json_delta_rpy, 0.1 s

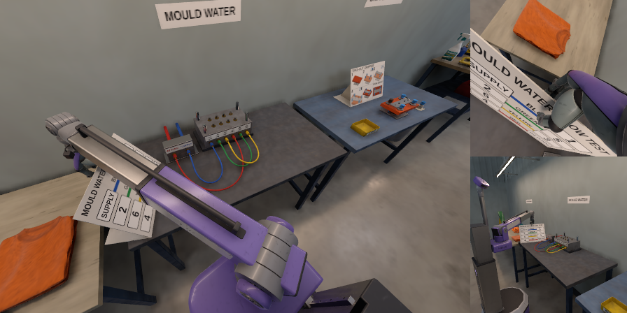R 681 297 232, -23 -45 -86, 35 79 -50, 40, tips 15 20 122, 23 75 123, 7 75 123, -8 30 75, -19 32 70. Base. Camera 19 125 808, 53 -40 -75, -60 -80 0

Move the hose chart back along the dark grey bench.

{"arm": {"ring": {"ring_x": -0.3, "ring_y": -0.2, "ring_z": 1.7}}}
